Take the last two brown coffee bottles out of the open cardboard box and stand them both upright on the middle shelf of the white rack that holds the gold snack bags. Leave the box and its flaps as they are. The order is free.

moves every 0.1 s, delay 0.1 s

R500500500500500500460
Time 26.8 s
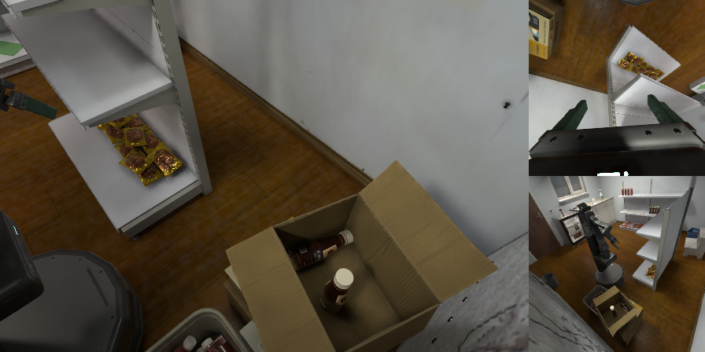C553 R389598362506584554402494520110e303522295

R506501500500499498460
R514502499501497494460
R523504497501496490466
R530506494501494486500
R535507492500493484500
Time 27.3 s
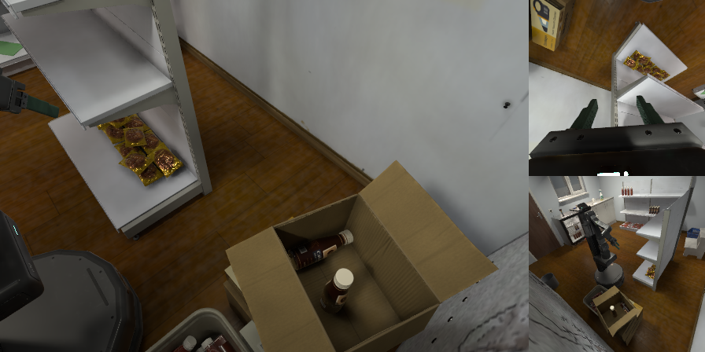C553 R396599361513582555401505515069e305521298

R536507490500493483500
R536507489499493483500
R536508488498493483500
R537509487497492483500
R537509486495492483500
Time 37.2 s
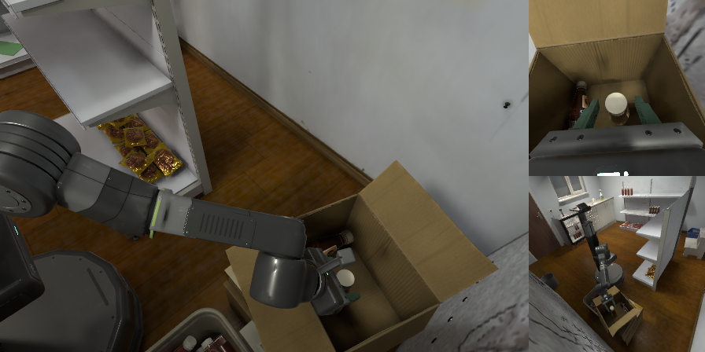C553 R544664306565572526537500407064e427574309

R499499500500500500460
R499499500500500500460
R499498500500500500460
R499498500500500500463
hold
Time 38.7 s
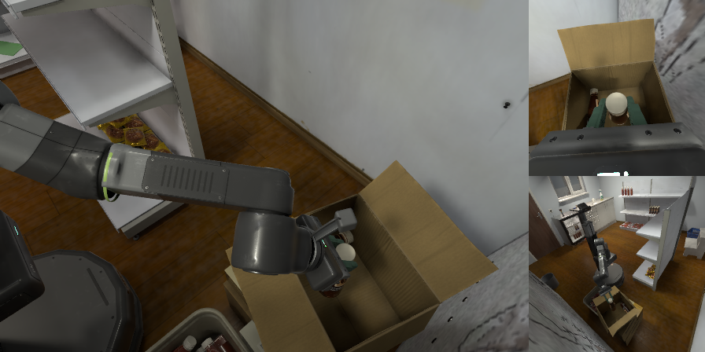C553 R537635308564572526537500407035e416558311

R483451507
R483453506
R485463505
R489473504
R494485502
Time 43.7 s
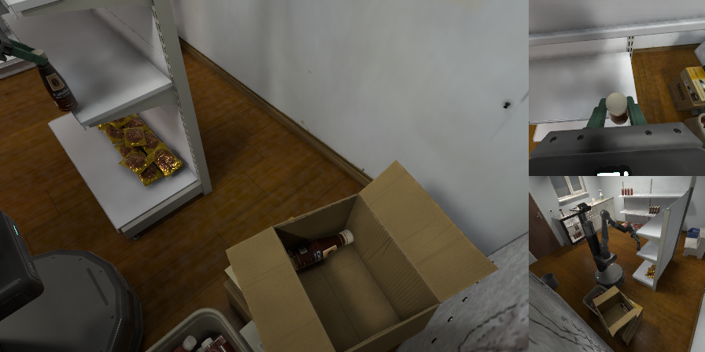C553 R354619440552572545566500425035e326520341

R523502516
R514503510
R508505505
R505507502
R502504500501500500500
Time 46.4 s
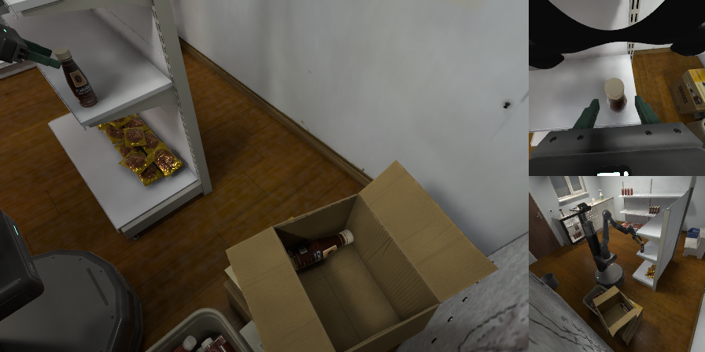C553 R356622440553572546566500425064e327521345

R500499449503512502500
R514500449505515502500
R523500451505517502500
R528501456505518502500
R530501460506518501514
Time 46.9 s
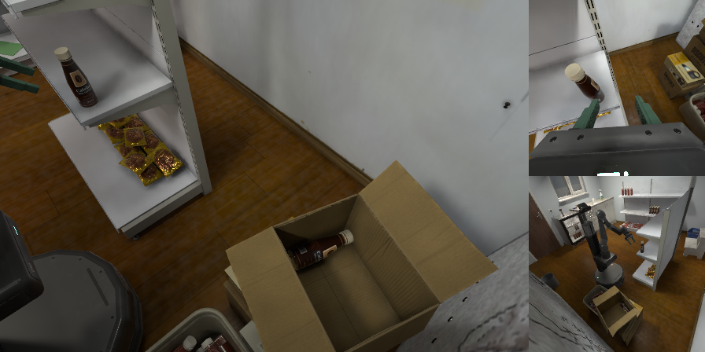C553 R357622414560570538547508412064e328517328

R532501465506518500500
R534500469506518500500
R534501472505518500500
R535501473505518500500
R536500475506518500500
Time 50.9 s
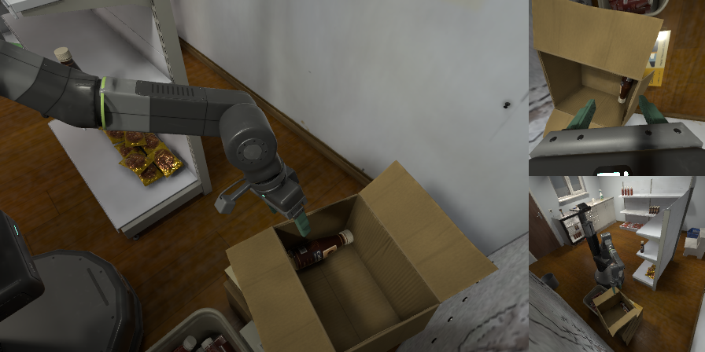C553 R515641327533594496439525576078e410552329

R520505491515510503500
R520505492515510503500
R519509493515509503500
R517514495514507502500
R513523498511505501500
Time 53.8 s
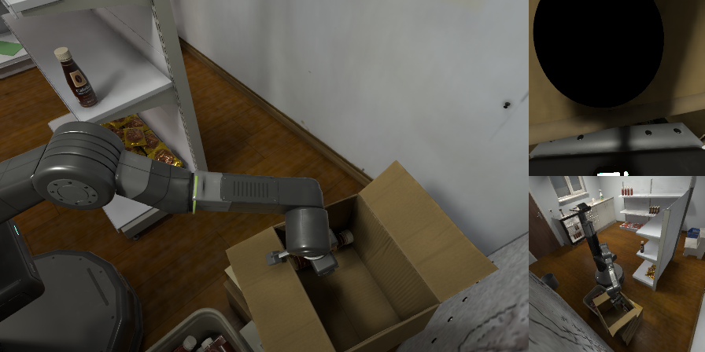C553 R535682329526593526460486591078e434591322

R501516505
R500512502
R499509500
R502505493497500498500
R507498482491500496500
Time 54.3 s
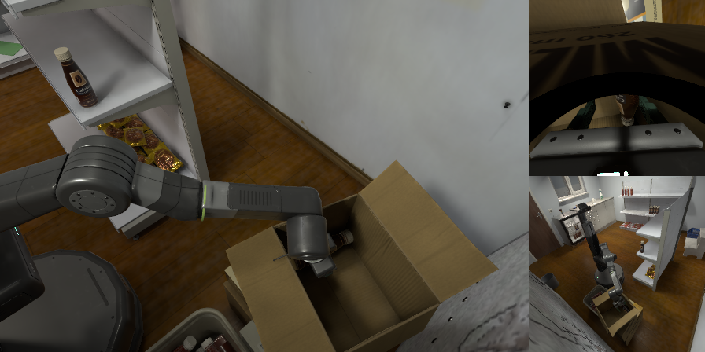C553 R536692331526593526459487590078e436599323

R511495473487501495500
R512495471486501494500
R510493477489500495500
R504487489
R495486504501500501500
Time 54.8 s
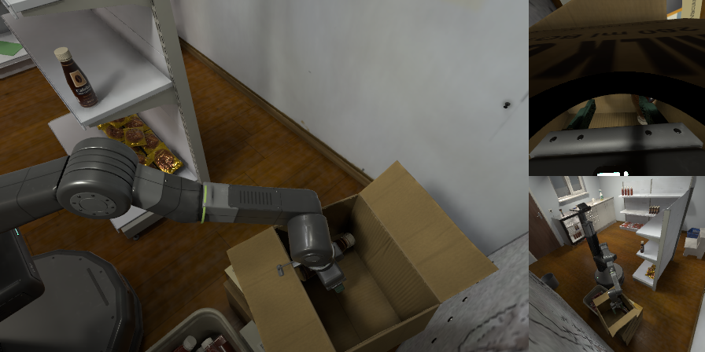C553 R542689318534594508459508591078e436599323

R484491517507501507500
R479496523509501510500
R481497521509500509500
R487496515507499506500
R494497506503499503500
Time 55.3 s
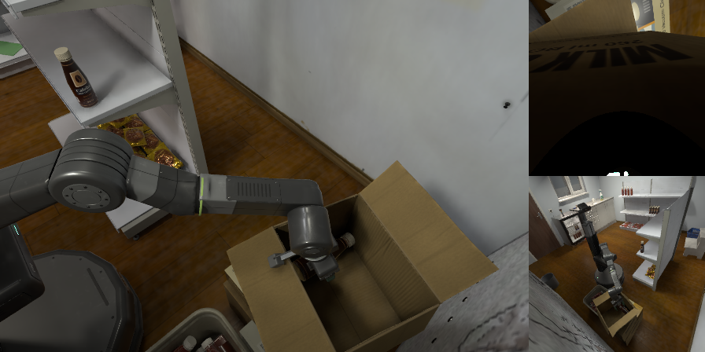C553 R534686326523596518460492591078e435595323

hold
hold
R502508500500498499503
R506516501500495498500
R505519502501494498500
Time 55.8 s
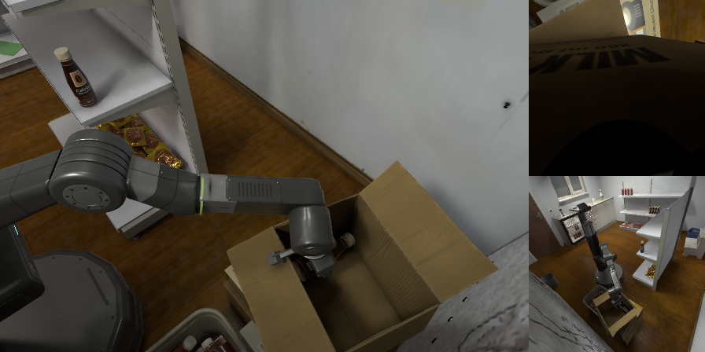C553 R534687328520596521458489590078e435597323

R503517503501495498500
R501515503501496498500
R500513503501496499500
R500511503501496499500
R499510503501497499500
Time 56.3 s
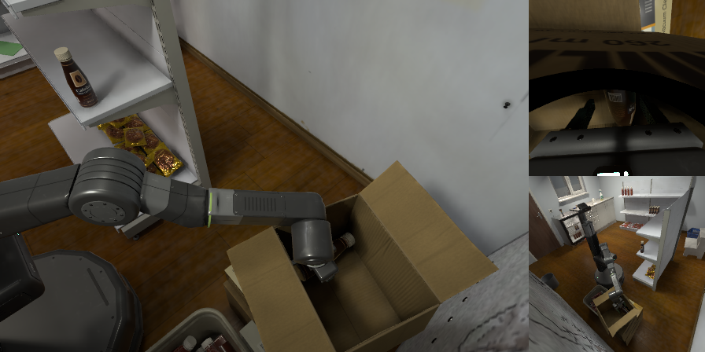C553 R536697329521595524449489585081e437606323

R499506502500498500500
hold
hold
R498499500500500500460
R499499500500500499460
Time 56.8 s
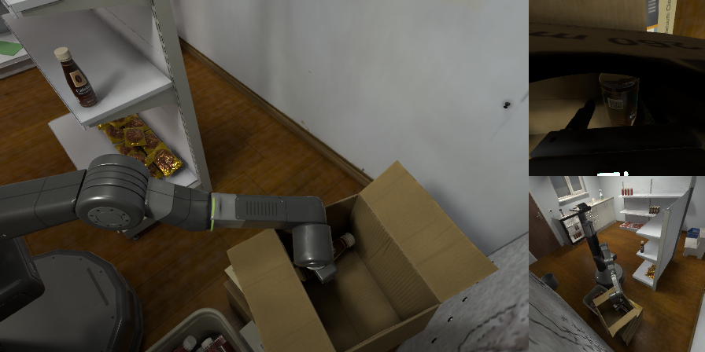C553 R536700330520595525446489584081e438609323

R499498500500500499460
R499498500
hold
R500499500500500500460
R500499500500500500490
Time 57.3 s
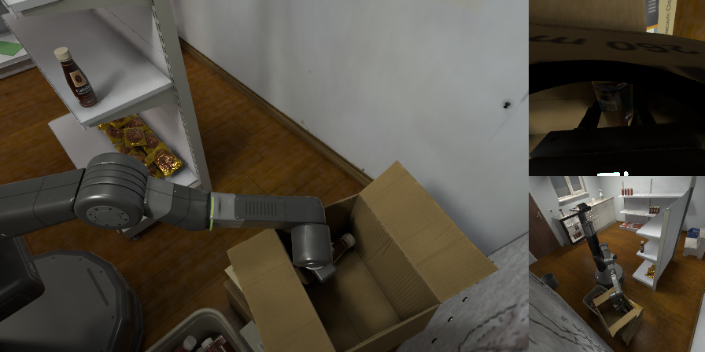C553 R536700330520594526446489583054e438609323

R500499500500501500490
R499499500500501500490
hold
hold
hold
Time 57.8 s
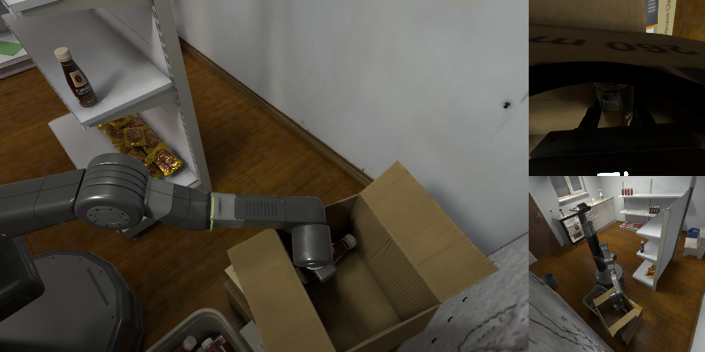C553 R536700330520594526447489584053e438609323

hold
R499488498
R498475497500499501500
R497462496499499500500
R496455495499499499500
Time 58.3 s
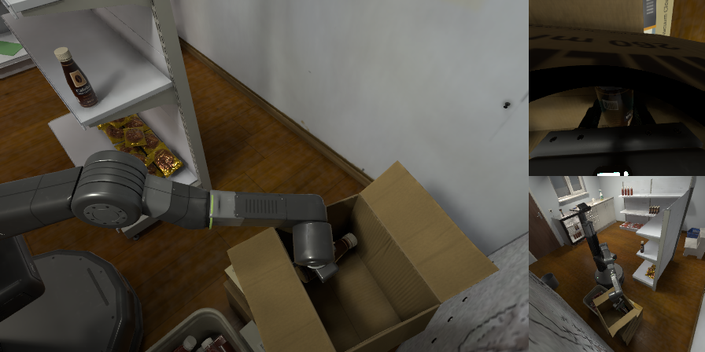C553 R535695329519595526446488583053e437606323

R496451495501500497500
R495452495502501494500
R495451496503502490500
R496450496504502488500
R496451497505503486500
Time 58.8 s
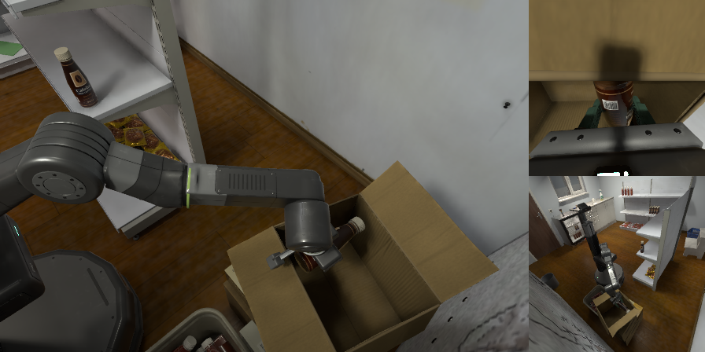C553 R534670327528592527446492584053e430582321

R495452497505504485500
R495453498505504485500
R496457498504505485500
R496466498503504488500
R497476499503503492500
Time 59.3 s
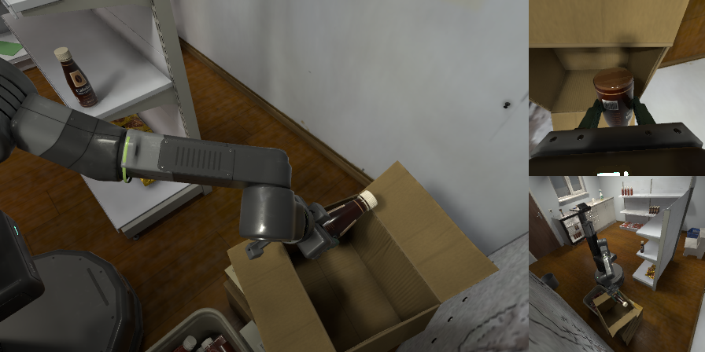C553 R532643325557576532452499588053e414555317

R498487500502502495500
hold
hold
R499498500
R497497501
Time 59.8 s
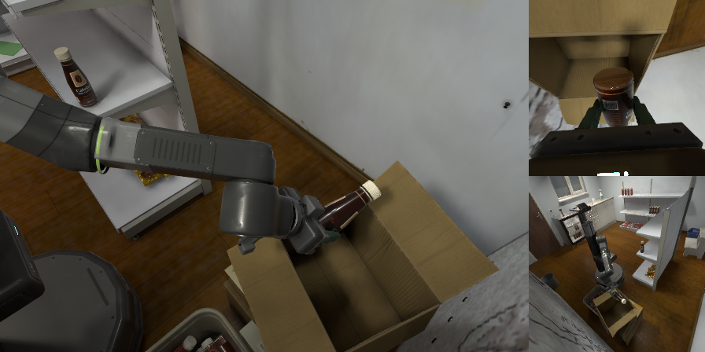C553 R531639325562572532454500589053e412553317

R489496505500501499500
R479494511500502497500
R467492518500504496500
R459492523500505495500
R455493524500504494500
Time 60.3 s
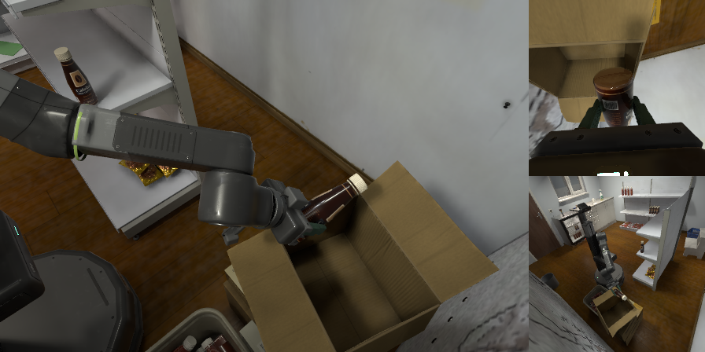C553 R523637330565570530457501590053e405546320

R454495524500504494500
R453497523500504494500
R453498524500504494500
R453498524501504494500
R453498524502503494500
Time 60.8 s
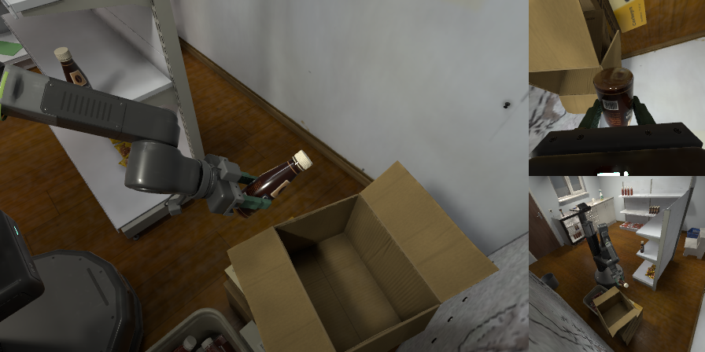C553 R497635343575561524466506594053e387533327

R453498523502503494500
R453499523502503493500
R453499523502502493500
R453499523502501493500
R452499523502501493500
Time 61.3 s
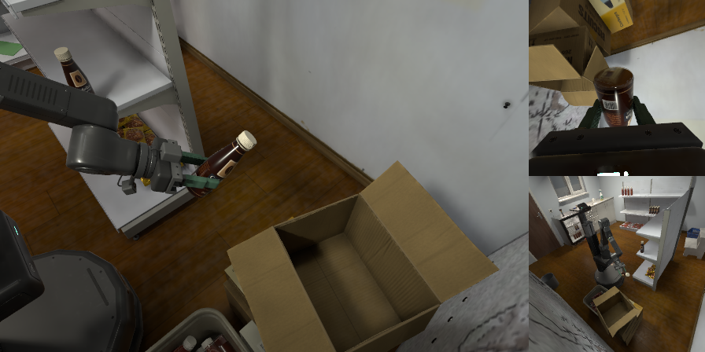C553 R471635355584550521472506596053e372526333

R452500523502501493500
R453500523502500493500
R453500523503500493500
R452500523503499493500
R452500523503498494500
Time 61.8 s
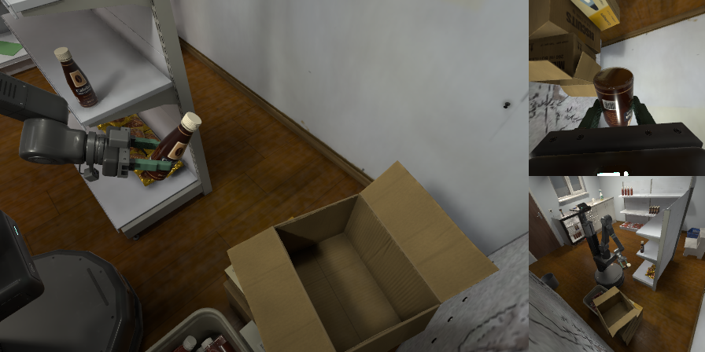C553 R444635367590538521475506597053e361525342

R453500523503498494500
R453501524503498493500
R453501524504497492500
R452501524504497493500
R452500524503496493500
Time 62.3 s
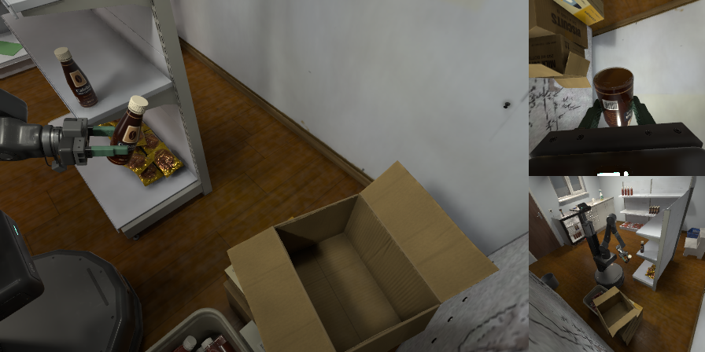C553 R414636381594523527471503596053e347529362

R452501524503496492500
R453501524504496492500
R453501525505495492500
R452502526505494492500
R452502527504494492500
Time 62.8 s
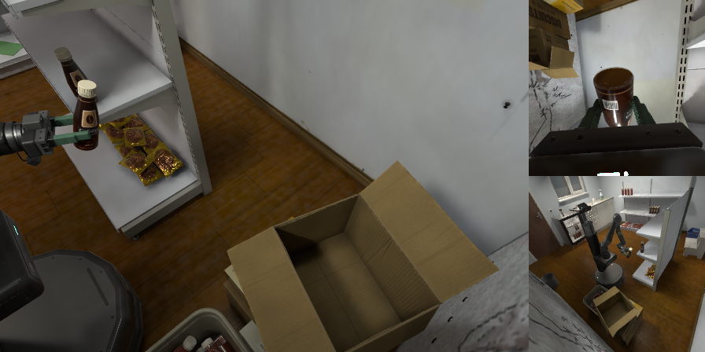C553 R390636392593508535465501594053e330537377

R453503527504494492500
R454503528505494492500
R455504530505494493500
R456504531505494493500
R457504534505493493500
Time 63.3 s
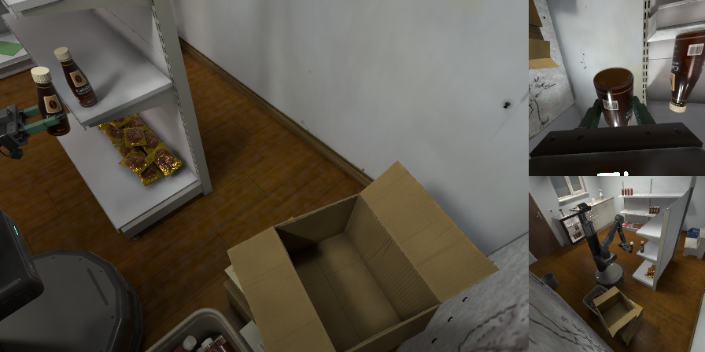C553 R363637407589491545455499589053e306548386

R459505536504493493500
R461506539503493494500
R464506542503492495500
R467506544503492495500
R470506546502493495500
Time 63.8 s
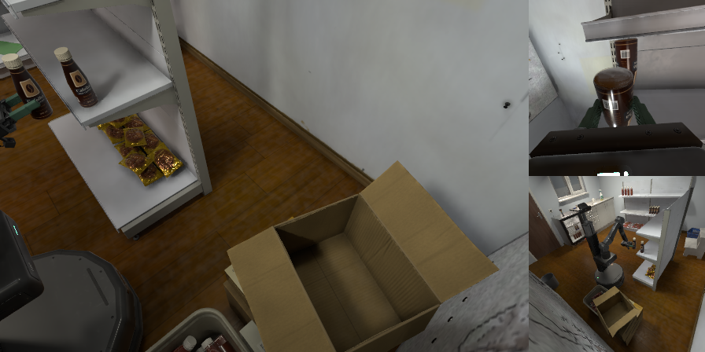C553 R338640429579475556442498582053e290561391

R478506549502493496500
R490506551501493497500
R510506547500495498500
R528506541
R534505534
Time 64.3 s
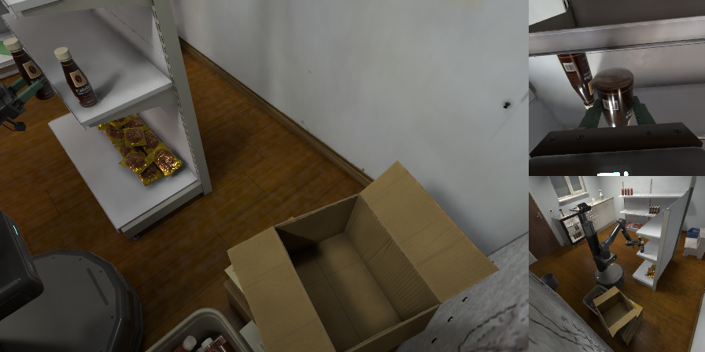C553 R332643452572469562435500576053e292568397

R530504527
R522504518
R514505511
R509507507
R505508504
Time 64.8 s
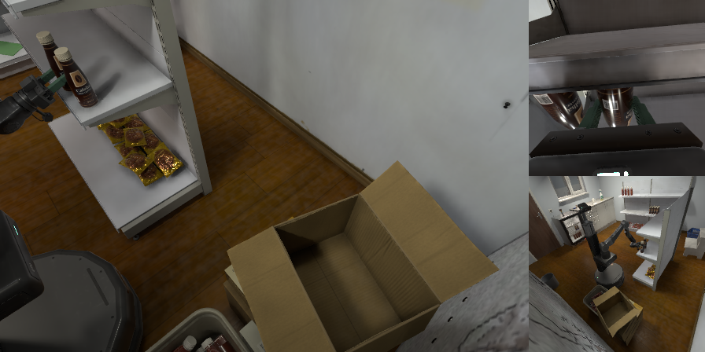C553 R345646466571469563434501575053e303573405

hold
hold
R501501499500500500527
hold
hold
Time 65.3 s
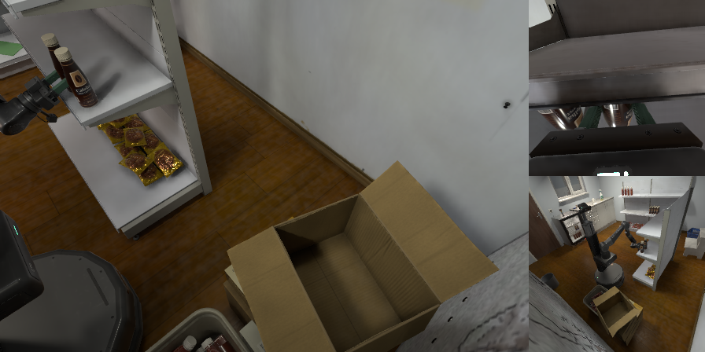C553 R346648466571469563434500575053e303575405

hold
hold
hold
R499499498
R492498493
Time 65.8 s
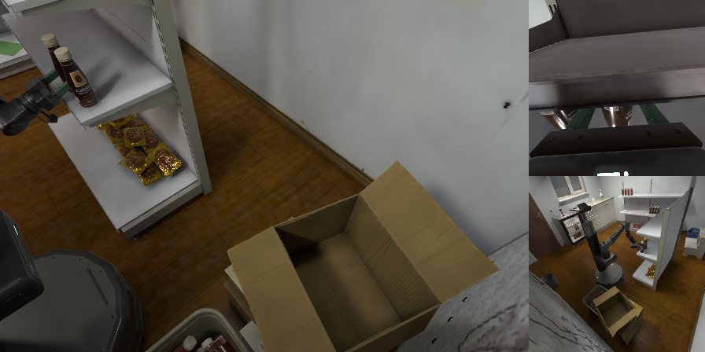C553 R346648466571469563434500575080e303575406

R483497485
R473497477
R467496471
R465496469
R467496471
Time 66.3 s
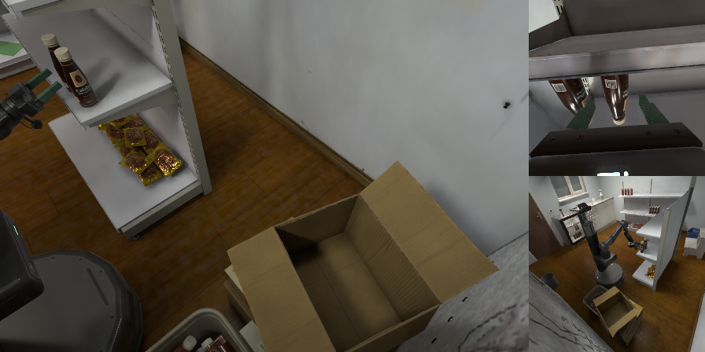C553 R335647457571469563434501575080e294573401

R474497477
R482498483
R491499491
hold
R501499500
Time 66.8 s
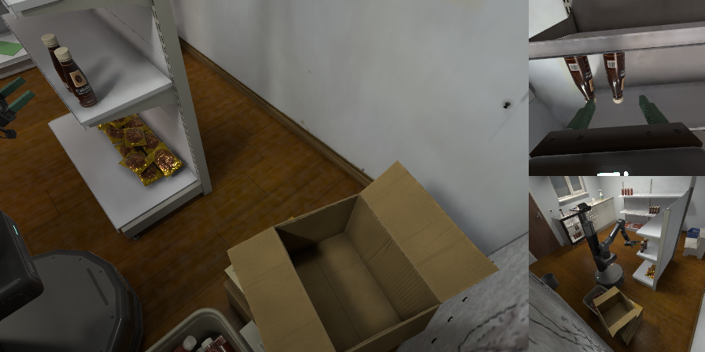C553 R322646445571469563434501575080e283571394

hold
hold
hold
R501500499
hold
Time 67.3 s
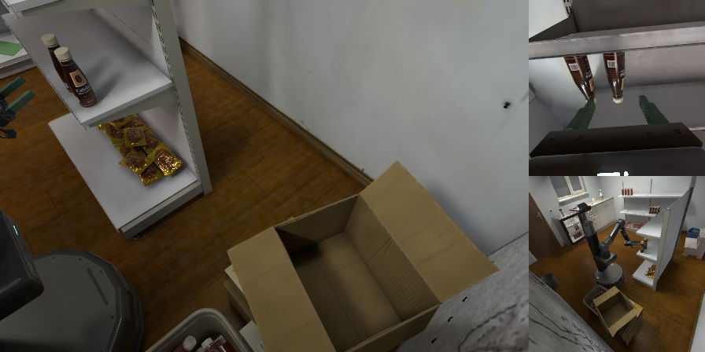C553 R323646446571469563434501575080e283571394

hold
R501499499
hold
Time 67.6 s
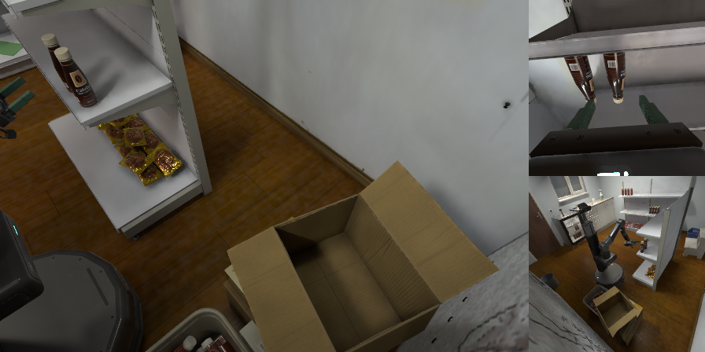C553 R323646446571469563434501575080e283571395

hold
hold
hold
hold
hold
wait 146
done
